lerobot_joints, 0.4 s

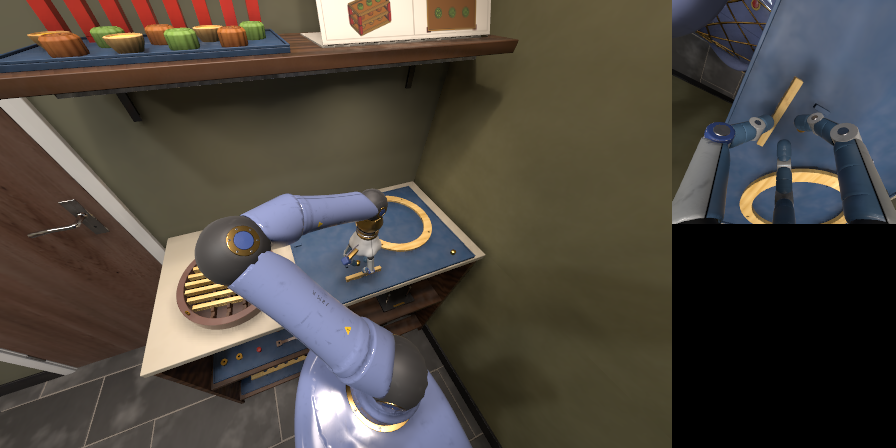R joints -55 52 -94 132 58 69 -73, 363 -87 923, 0 1 -100, 100 1 0, 28, tips 0 -22 146, 19 11 147, -19 11 146. Torso joints 506. Base. Camera 16 124 1530, 65 -23 -73, -33 -94 0
{"j1.pos": -55.0, "j2.pos": 51.8, "j3.pos": -94.5, "j4.pos": 132.2, "j5.pos": 57.7, "j6.pos": 69.0, "j7.pos": -73.2, "grip.pos": 20, "thumb_x.pos": 0.0, "thumb_y.pos": -21.9, "thumb_z.pos": 146.4, "index_x.pos": 18.9, "index_y.pos": 11.2, "index_z.pos": 146.6, "middle_x.pos": -19.1, "middle_y.pos": 11.2, "middle_z.pos": 146.4, "t1.pos": 505.8, "forward.pos": 0.0, "left.pos": 0.0, "turn_left.pos": 0.0}

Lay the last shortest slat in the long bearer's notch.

{"j1.pos": -51.9, "j2.pos": 52.4, "j3.pos": -90.6, "j4.pos": 133.2, "j5.pos": 60.4, "j6.pos": 65.8, "j7.pos": -75.7, "grip.pos": 20, "thumb_x.pos": 0.0, "thumb_y.pos": -22.4, "thumb_z.pos": 147.1, "index_x.pos": 18.8, "index_y.pos": 11.2, "index_z.pos": 146.6, "middle_x.pos": -19.0, "middle_y.pos": 11.3, "middle_z.pos": 146.4, "t1.pos": 506.4, "forward.pos": -0.1, "left.pos": 0.2, "turn_left.pos": 0.0}
